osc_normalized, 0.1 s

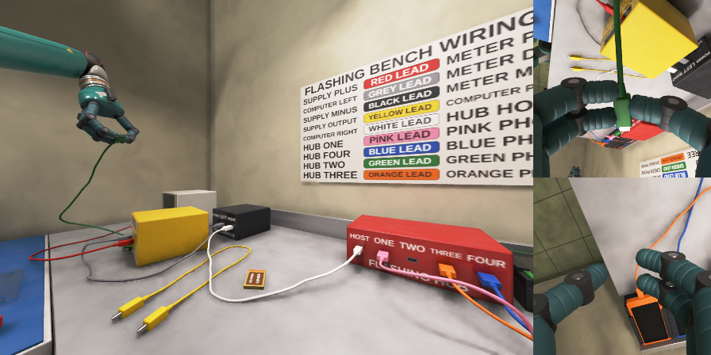R 394 -389 217, 0 0 -100, 32 95 0, 23, tips 0 -20 146, 12 19 147, -12 19 147. L 311 607 274, 16 -45 -88, 94 33 1, 7, tips 0 13 129, 12 -10 130, -12 -11 131. Base. Head 36 0. Camera 172 53 186, 81 59 0, 59 -81 0

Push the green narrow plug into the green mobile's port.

[0.000, 0.000, 0.000, 0.000, 0.000, 0.000, 0.64, 0.000, 0.000, 0.000, 0.000, 0.000, 0.000, 0.000, 0.000, 0.000, 0.021, -0.040, 0.068, -0.045, -0.036, 0.099, 1.00, 0.000, 0.000, 0.000, 0.000, 0.000, 0.000, 0.000, 0.000, 0.000, 0.000, 0.000, 0.000, 0.000, 0.000]
